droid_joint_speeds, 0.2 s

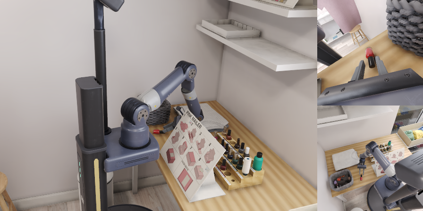R joints -15 72 79 39 79 21, 360 225 41, -72 45 -53, 53 85 0, 34. Torso joints 534. Base. Camera -482 -1271 1034, 42 80 -44, 89 -45 4

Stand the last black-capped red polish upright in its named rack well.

[-0.05, 0.03, -0.01, -0.02, -0.05, 0.00, 0.69, 0.000, 0.000, 0.000, 0.00]
